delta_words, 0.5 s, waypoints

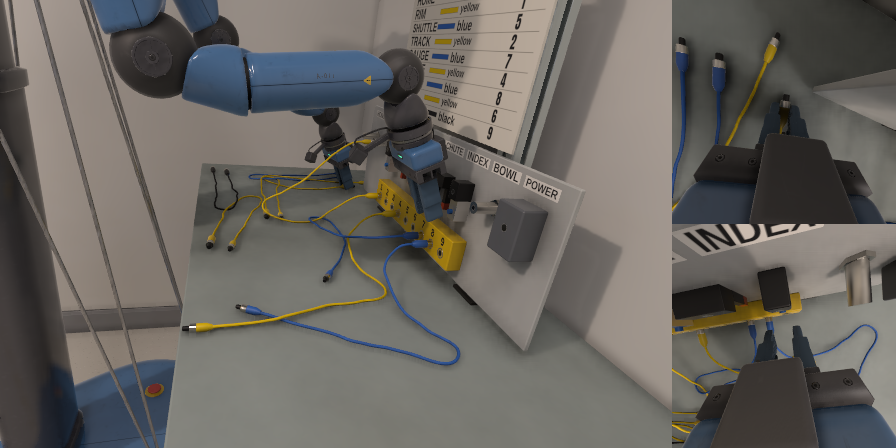R 183 220 648, 41 91 11, 26 0 -97, 26. L 70 345 1164, 37 91 20, 48 0 -88, 15. Base. Camera 362, 4 38 92, 99 -12 0

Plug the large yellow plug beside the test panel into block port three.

L up 3 close 15 B500500500
